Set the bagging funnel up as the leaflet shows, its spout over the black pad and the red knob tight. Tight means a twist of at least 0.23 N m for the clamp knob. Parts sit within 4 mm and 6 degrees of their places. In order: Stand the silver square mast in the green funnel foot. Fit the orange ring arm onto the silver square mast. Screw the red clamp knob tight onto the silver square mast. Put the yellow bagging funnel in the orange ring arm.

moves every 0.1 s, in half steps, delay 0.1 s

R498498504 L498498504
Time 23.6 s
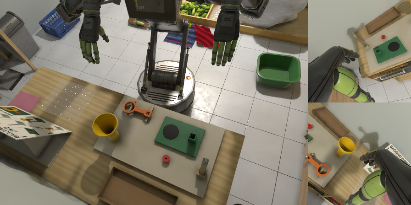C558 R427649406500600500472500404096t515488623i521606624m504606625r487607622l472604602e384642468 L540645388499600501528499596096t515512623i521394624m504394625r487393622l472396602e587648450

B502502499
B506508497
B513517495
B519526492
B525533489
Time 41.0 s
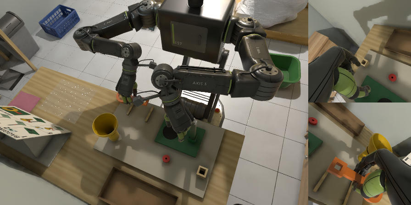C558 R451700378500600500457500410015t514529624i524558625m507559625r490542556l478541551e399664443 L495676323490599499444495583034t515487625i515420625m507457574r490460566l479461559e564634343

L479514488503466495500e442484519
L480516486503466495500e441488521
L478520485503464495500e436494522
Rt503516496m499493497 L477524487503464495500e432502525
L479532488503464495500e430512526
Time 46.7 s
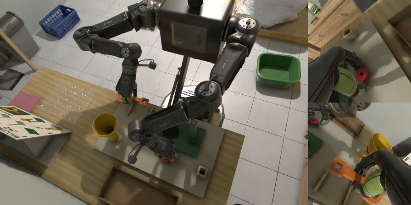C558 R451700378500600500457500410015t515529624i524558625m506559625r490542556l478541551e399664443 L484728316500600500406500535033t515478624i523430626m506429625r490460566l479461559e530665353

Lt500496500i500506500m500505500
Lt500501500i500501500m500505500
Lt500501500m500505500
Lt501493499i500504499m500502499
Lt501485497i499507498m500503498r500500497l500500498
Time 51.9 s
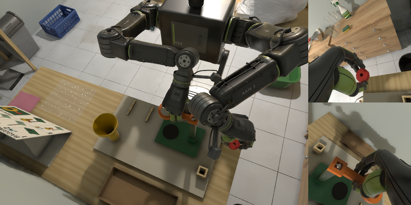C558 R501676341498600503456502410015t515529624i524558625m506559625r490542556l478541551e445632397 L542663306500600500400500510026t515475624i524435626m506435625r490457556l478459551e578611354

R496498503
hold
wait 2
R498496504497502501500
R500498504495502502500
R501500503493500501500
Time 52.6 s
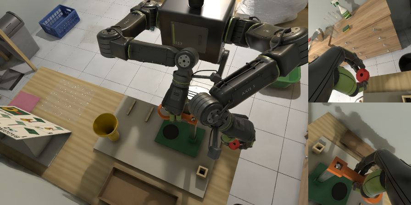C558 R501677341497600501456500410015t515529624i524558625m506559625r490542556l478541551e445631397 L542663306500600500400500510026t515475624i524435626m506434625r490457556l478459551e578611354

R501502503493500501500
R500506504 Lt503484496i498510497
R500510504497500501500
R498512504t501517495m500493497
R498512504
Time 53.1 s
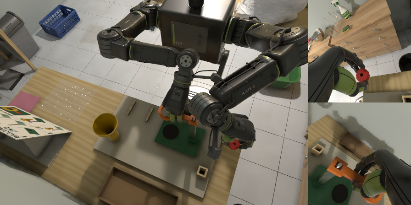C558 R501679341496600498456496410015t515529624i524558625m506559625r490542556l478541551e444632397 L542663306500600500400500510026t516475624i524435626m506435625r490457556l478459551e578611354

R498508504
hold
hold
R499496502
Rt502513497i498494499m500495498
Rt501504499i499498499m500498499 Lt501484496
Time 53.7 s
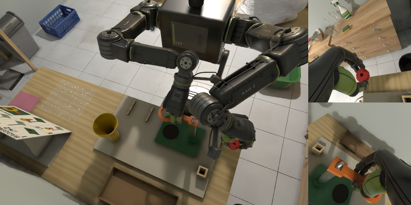C558 R501681341496600498456496410015t514529624i524558625m506559625r490542556l478541551e444633397 L542663306500600500400500510026t516475624i524435626m506435625r490457556l478459551e578611354

Rt500499500i500501500m500501500
Rt500497500i501503500m500503500
Rt500495500i501505500m500505500
Rt500484500i500518500m500519500r500500503l500500503
Rt500481500i500521500m500520500r500499504l500499503
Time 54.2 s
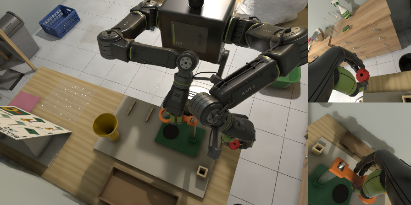C558 R501680341496600498456496410023t515524624i524563625m507564625r490542556l478541551e444633397 L542663306500600500400500510026t515475624i524435626m506435625r490457556l478459551e578611354

Rt500487500i499518500m500518500r500498507l501498506
Rr500499504
Ri500504500r500500504l500500503
Rr500500502l500500502
Rr500500502l500500502
Rr500500502
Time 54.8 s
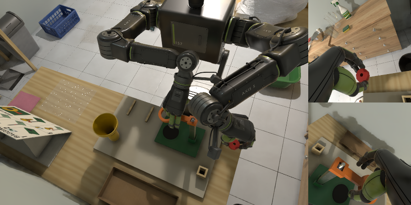C558 R501680341496600498456496410060t514509624i524584625m507584626r490541565l479540559e444633397 L542663306500600500400500510026t515475624i524435626m506435625r490457556l478459551e578611353

Rr500500502
R498494504r500499501
R498474504
R496452505
R482440505 Lt500484496
R460444505500498500500 L497496507
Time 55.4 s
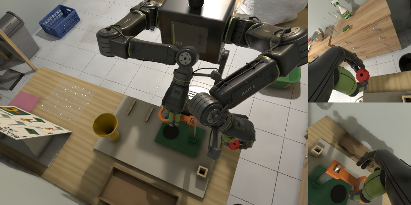C558 R500674341496600498456496410060t514509624i524584625m507584626r490540566l479540559e444631398 L542663306500600500400500510026t515475624i524435626m506435625r490457556l478459551e578611353

R428462507501494498500 L484496519
R403484509501492498500 L468496534
R389496509501492498500 L451496552e472484511
R387498510501492498500 L439496566e464480516
R388502511501492498500 L436496573e454474522
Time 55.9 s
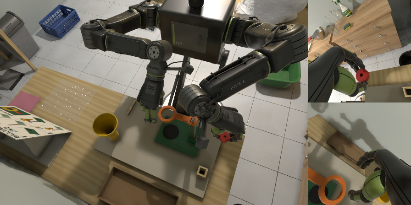C558 R478668342498600498461497408060t514509624i524584625m507584626r490540566l479540559e428630408 L534662314500600500400500510026t514475624i524435626m506435625r490457556l478459551e575609355

R389506509501492498500 L435498575e449470527
R394516509501492498500 L439498573e444468533
R394524509500494500500 L441498567e443474535
R396536508500494500500 L453498553e455486525
R399542507500494500500 L467498537
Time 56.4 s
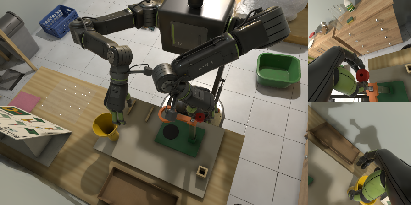C558 R448673344499600499467499405060t514509624i524584625m507584626r490540566l479540559e410638424 L517663332500600500400500510026t514475624i524435626m506435625r490457556l478459551e562601363

R404548505500494500500 L483498521
R412550504500494500500
R429542506500494500500
R449530504500496500500
R474514503 Lt503484496m500506498
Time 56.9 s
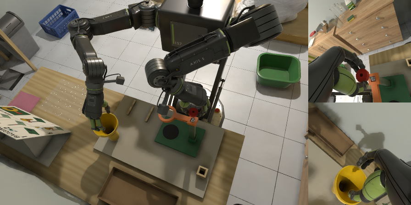C558 R425685346500600500473500404060t514509624i524584625m507584626r490540566l479540559e401648438 L514663336500600500400500510026t514475624i524435626m506434625r490457556l478459551e558600365

hold
hold
hold
hold
hold
R505496498
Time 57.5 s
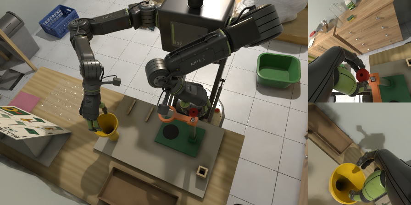C558 R423687346500600500473500404060t514509624i524584625m507584626r490540566l479540559e401649440 L514663336500600500400500510026t515475624i524435626m506435625r490457556l478459551e558600365

R507496499
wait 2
L504498502
hold
Rt500497500i500505499m499502499r500500501
Rt500483499i499519496m499512498r499501510l500500502
Rt500468493i498533489m499525494r497518537l500502523
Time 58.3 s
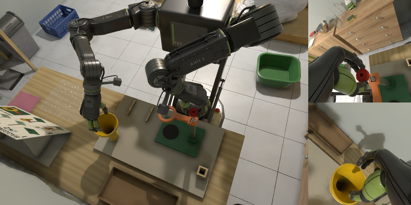C558 R424686346500600500473500404061t514509624i524585625m507585625r490540566l479540559e401649439 L514663336500600500400500510026t515475624i524435626m506435625r490457556l478459551e558600365

Rt499463487i497534487m498535489r496557547l496530545
Rt501471484i498527486m498531487r497580531l490571533
Rt499484488i499515490r499574503l488580505
Rt500493492m499512492r501542489l494557481
Rt500498497m500506496l500523482
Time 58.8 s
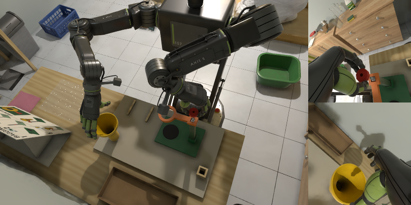C558 R424686346500600500473500404096t515466610i521627609m504625612r486614613l470601602e401649439 L514663336500600500400500510026t515475624i524435626m506435625r490457556l478459551e558600365

Rt501502502i500497503m500497503r501499502l504502498
R502512501t501504504i500495504m500495504l502499501 L502508501496500498500
R501530503t500505504i500496504m500495504 L498520499492500498500
R500542504500498500500t500505504i500496504m500497503r500497503l501498502 L498526499489500499500
R500546504t500502501i500501500m501500500 L497524501489500499500
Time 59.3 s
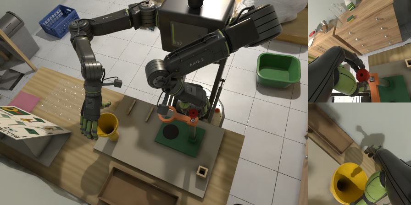C558 R423690346500600500473500404096t515467610i521625611m504625613r488625609l471620588e401650439 L514665336501600497400501510026t515475624i524435626m506435625r490457556l478459551e557601364

R503542504t500499500i500498502m500498502l500501499 L500514500
R504532502t500500499i500498501m500499500l500500501 L502504501
R502518501t500504502i500495503m500497501
Rt500502502i500499501m500499500
Rt500502502i500498501
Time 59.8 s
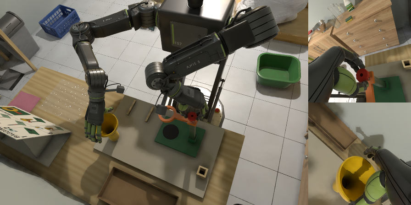C558 R423700346500600500474500403096t515470612i521622613m504622614r487623611l471620590e400655441 L513668335501600493400502510026t515475624i524435626m506435625r490457556l478459551e556601364

Rt500505503i500496502m500498501 Lt501484496m500505498
Rt500499500i500500499m500501500
Rt500498499i500502499 L504500502498500499500
L505504503
L507506503
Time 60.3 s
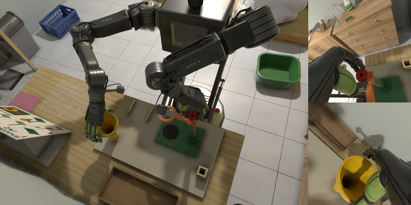C558 R423700346500600500474500403096t515472614i521621614m504622615r487623611l471619590e400655441 L513668335502600492400502510026t515475624i524435626m506434625r490457556l478459551e556601364

L507506503
L507506503
L505506503
L504506502
L504506502
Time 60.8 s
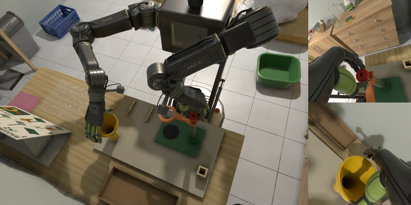C558 R423700346500600500474500403096t515471613i521622613m504623615r487623611l471619590e400655441 L514671336502600492400503510026t514475624i524435626m506434625r490457556l478459551e557601364

L504504502
hold
hold
hold
hold
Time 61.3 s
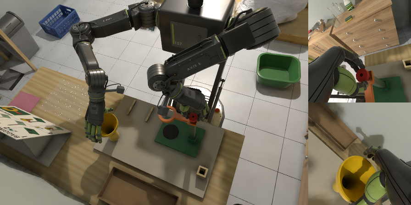C558 R423700346500600500474500403096t515471613i521622613m504623615r487623611l471619590e400655441 L514672336502600492400502510026t514475624i524435626m506434625r490457556l478459551e557602364

hold
hold
hold
hold
hold
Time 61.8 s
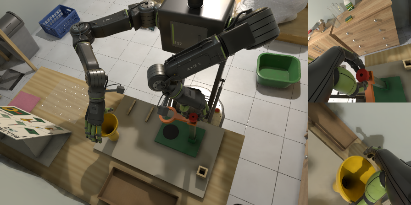C558 R423700346500600500474500403096t515471613i521622613m504623615r487623611l471619590e400655441 L514672336502600492400503510026t514475624i524435626m506434625r490457556l478459551e557602364

hold
hold
hold
hold
hold
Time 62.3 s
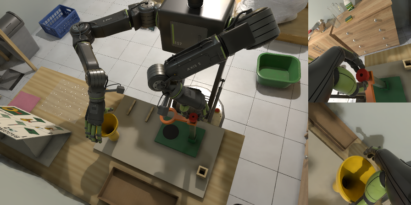C558 R423700346500600500474500403096t515471613i521622613m504623615r487623611l471619590e400655441 L514672336502600492400503510026t514475624i524435626m506434625r490457556l478459551e557602364

hold
hold
hold
hold
hold
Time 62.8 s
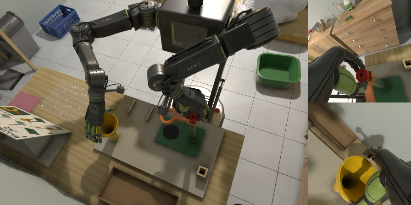C558 R423700346500600500474500403096t515471613i521622613m504623615r487623611l471619590e400655441 L514672336502600492400503510026t514475624i524435626m506434625r490457556l478459551e557602364

hold
hold
hold
hold
hold
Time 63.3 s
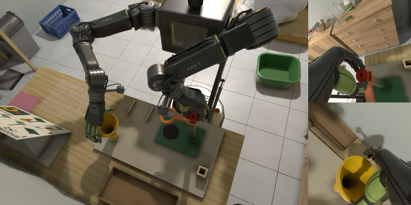C558 R423700346500600500474500403096t515471613i521622613m504623615r487623611l471619590e400655441 L514672336502600492400503510026t514475624i524435626m506434625r490457556l478459551e557602364

hold
L502502501
L502506501
L502508501t503484496
L502508501503500499500
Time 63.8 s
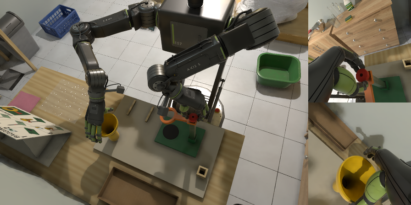C558 R423700346500600500474500403096t515471613i521622613m504623615r487623611l471619590e400655441 L514672336502600492400502509026t514475624i524435626m506434625r490457556l478459551e556602363

L504506497510500503500
L504504495516508503500
L504504497513542502500
L503504499505580503500e539484503
L504502502501600503500
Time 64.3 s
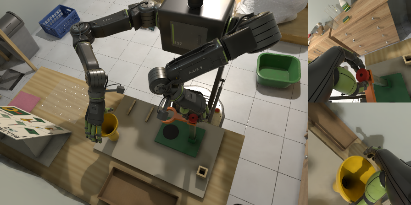C558 R423700346500600500474500403096t515471613i521622613m504623615r487623611l471619590e400655441 L514673336501600500402501522025t515475624i524435625m506435625r490457556l478459551e558604361

L504500502500604500500
L502500501500604500500e577498497
R503498499 L500500500499604502500
L499500502499604502500t500484496m500504499
L501500503500604500500e601530489
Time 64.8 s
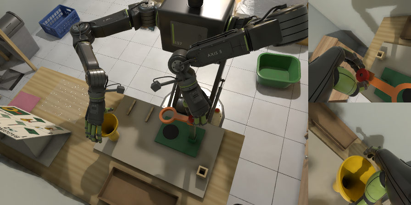C558 R423700346500600500474500403096t515471613i521622613m504623614r487623611l471619590e400655441 L514674335500600500460500592025t516475624i524435625m506435625r490457556l478459551e577601362

L501500503500604500500
L500500504502604501500
L500500504502602501500e589564490
L501500503499598502500
L501500503499594502500
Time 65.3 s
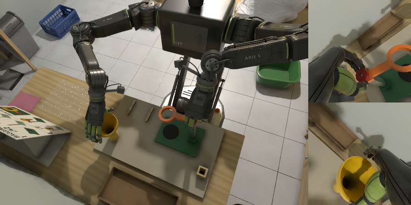C558 R423700346500600500474500403096t515471613i521622613m504623614r487623611l471619590e400655440 L514674335501600500552499585025t515475624i524435625m506434625r490457556l478459551e603614359

L499500502500588500500
L499500502500588500500e516576472
L499498502500590500500e501592461
L502498501500594500500e480584459
L502498501501600498500
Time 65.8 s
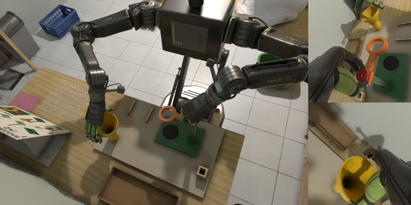C558 R423700346500600500474500403096t515471613i521622613m504623614r487623611l471619590e400655441 L513674336501600499598500518025t515475624i524435625m506434625r490457556l478459551e611633353

L501498503503604499500
L500498504502604501500
L500498504500590500500t500484496
L500498504500550500500
hold
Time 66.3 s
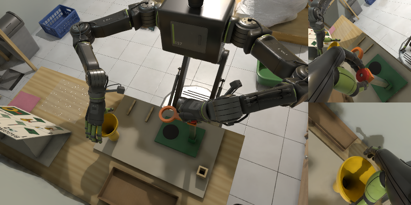C558 R423700346500600500474500403096t515471613i521622613m504623614r487623611l471619590e400655441 L513674336500600500575500434025t516475624i524435625m506434625r490457556l478459551e597643344

hold
hold
hold
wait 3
L499498502t500491498i499506498m500503499
L499498502500490500500t500498500i500501500m500501500e507494503
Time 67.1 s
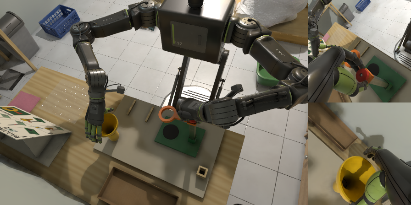C558 R423700346500600500474500403096t515471613i521622613m504623614r487623611l471619590e400654441 L513674336500600500571500430025t515475624i524435625m506434625r490457556l478459551e596643344

L501498503500454500500t500502500i500498500m500498500e540490515
L501498503500416500500t500503500i500496500m500496500
L501498503500400500500t501507500i500490500m500491500r500501501l500501501
L501498503499400502500t501511500i500487500m500487500r500502504l501502503e556474531
L501498503499402502500t501507500i500491500m500491500r500501504l501502505e541462531
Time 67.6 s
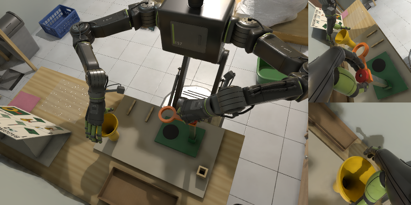C558 R423700346500600500474500403096t515471613i521622613m504623614r487623611l471619590e400654441 L513674336501600500596499473034t515479625i524431625m506430625r490458556l478459551e606640348

L499498502499406502500t500502500m500496500r500501507
L499498502500406500500e506458516
L498496504500408500500r500501505l500500502
L499496502500406500500r500500502
L499498502499400502500r500500502l500500502e445444498
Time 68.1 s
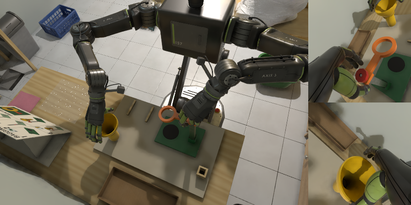C558 R423700346500600500474500403096t515471613i521622613m504623614r487623611l471619590e400655441 L513674336501600500583499556049t515485625i524422625m506421626r490460564l479461556e610630353

L500498500499394502500
L502498501500394500500l500500502
L502498501501394498500e395442501
L501498503501394498500e391442510
L501496503501392498500
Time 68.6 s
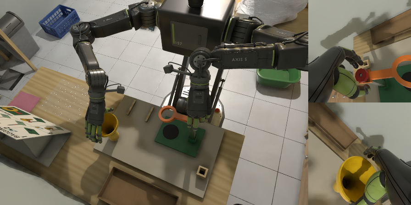C558 R423700346500600500474500403096t515471613i521622613m504623614r487623611l471619590e400655440 L513674336499600500503500600048t515485625i524422625m506421626r490460566l478461559e591615353

L502498501501394498500e401474512
L504500502501394498500e406472521
L503498504501394498500e412470531
L503498504501394498500e423486523
L502498501500396500500
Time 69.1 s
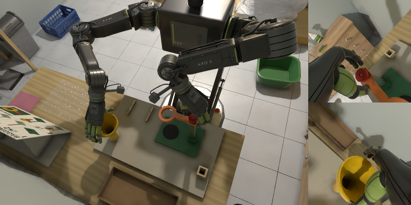C558 R423700346500600500474500403096t515471613i521622613m504623614r487623611l471619590e400655441 L513674336500600500418500557048t515485625i524422625m506421626r490460566l478461559e566606358

L502498501500412500500
L504500500500452500500
L504498502500486500500
hold
L503498504
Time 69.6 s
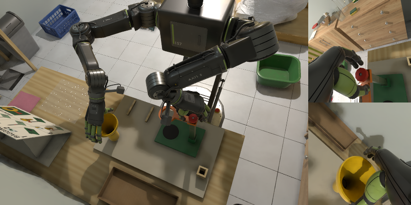C558 R423700346500600500474500403096t515471613i521622613m504623614r487623611l471619590e400655441 L513674336500600500400500500048t515485625i524422625m506421626r490460566l478461559e557608358

hold
hold
L504500500
hold
L504500500
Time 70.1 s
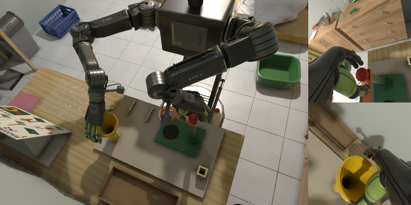C558 R423700346500600500474500403096t515471613i521622613m504623614r487623611l471619590e400655441 L513674336500600500400500500048t515485625i524422625m506421626r490460566l478461559e557608358

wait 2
Lt500496500i500504500m500504500
Lt500488500i500512500m500512500
L504500502t500488500i500512500m500512500
Lt500488500i500513500m500513500
L504498502500502500500t500489500i500506500m500511500
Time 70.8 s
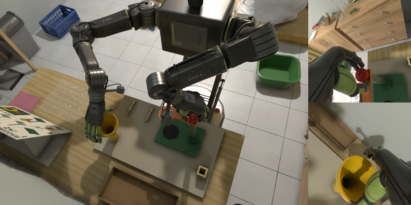C558 R423700346500600500474500403096t515471613i521622613m504623614r487623611l471619590e400655441 L513674336500600500400500500030t515476625i524431626m506431626r490460566l478461559e557608358

Lt500495498i499502499m500502498
L502500501t501486496i499505498m500505497r500500497l501500498
L502500501500508500500t502478492i498509497m500509495
L502498501500544500500t502477492i499511496m499511495r500500497l501499497e513488506
L504498502499582502500t501476492i498513496m499513495r500500497l501499497
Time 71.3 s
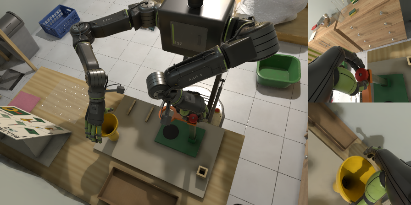C558 R423700346500600500474500403096t515471613i521622613m504623614r487623611l471619590e400655441 L513674336501600500400501503025t516473625i524434626m506433626r490460564l479461558e558608358

L504498502501602503500t501477493r500500497
L504498502500606500500r500500497l500500498e562488501
L502498501500604500500t500477493r500500497l500500498
L502498501500604500500e581502497
L502498501499606502500r500499497l500499498
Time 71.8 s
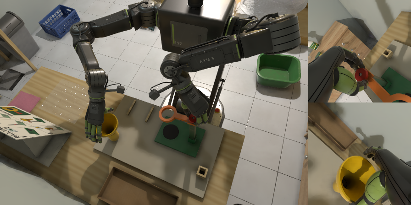C558 R423700346500600500474500403096t515471613i521622613m504623614r487623611l471619590e400655441 L513674336500600500439500579024t516473624i524435625m505434625r490460560l479460554e572604359

L501498503499604502500
L503498504500604500500e602542491
L503498504500604500500r500499498l500499499
L501498503500604500500e593558496
L501498503500600500500
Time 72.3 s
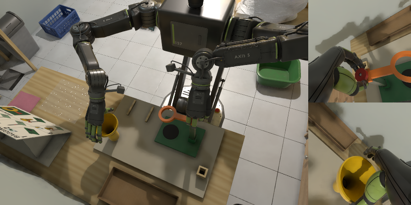C558 R423700346500600500474500403096t515471613i521622613m504623614r487623611l471619590e400655441 L513674336501600500531500595024t515473624i524435625m505434625r490459557l478459552e598613357

L501498503502594501500r499499499l500500499
L502498501502590501500
L502498501499590502500
L500498500497590501500e504572473
L502498501497592501500e486580464
